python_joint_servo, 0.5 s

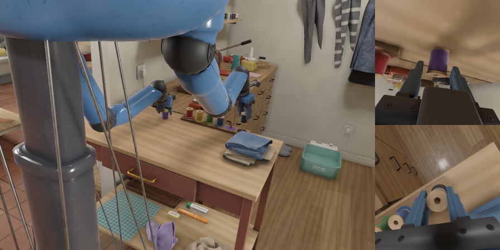R joints -5 47 55 -10 -83 -154, 765 -191 919, 35 -14 -93, -37 -93 0, 34. L joints -7 19 86 -18 -67 -154, 688 205 865, 64 21 -74, -31 95 0, 52. Torso joints 650. Base. Camera -482 -503 1419, 82 40 -42, 47 -88 7
right.servo_j([-0.090, 0.824, 0.965, -0.170, -1.443, -2.680])
right.gripper.move(0.034)
left.servo_j([-0.122, 0.330, 1.509, -0.314, -1.168, -2.680])
left.gripper.move(0.052)
torso.move(0.650)
base.move(0.000, 0.000, 0.000)

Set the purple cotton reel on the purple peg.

right.servo_j([-0.091, 0.816, 0.950, -0.171, -1.421, -2.675])
right.gripper.move(0.028)
left.servo_j([-0.121, 0.331, 1.510, -0.313, -1.170, -2.682])
left.gripper.move(0.049)
